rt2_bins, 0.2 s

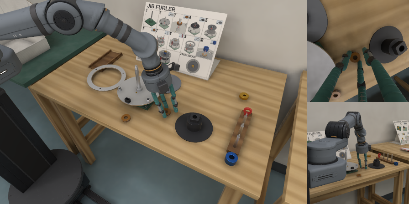R 649 403 21, 23 8 -97, 91 33 24, 44. Base. Camera 921 -99 631, -40 59 -70, 86 51 -6

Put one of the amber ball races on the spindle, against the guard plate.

0 128 128 141 128 128 131 172 128 128 128
